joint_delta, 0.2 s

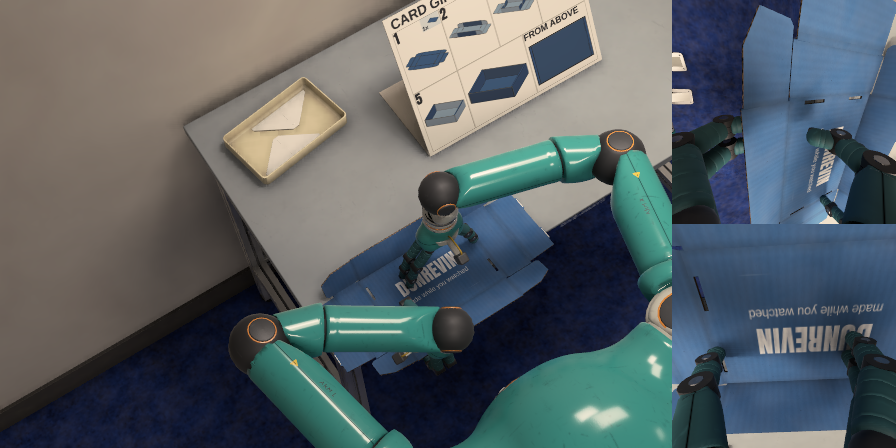R joints 102 48 -68 101 84 -91 -16, 495 -72 17, 1 0 -100, -1 100 0, 126, tips 0 -75 145, 12 74 146, -12 74 147. L joints 116 44 -90 137 -119 89 122, 387 45 16, 41 1 -91, 91 1 41, 46, tips 0 31 130, 12 -32 132, -12 -32 132. Torso joints 380. Base. Camera -219 395 1676, 46 -18 -87, -52 -85 -10

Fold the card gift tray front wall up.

R490498493498492508500492t500510503i500494502m500495502 L515516519486546484468497t500500500i500503499m500503499 B500500500
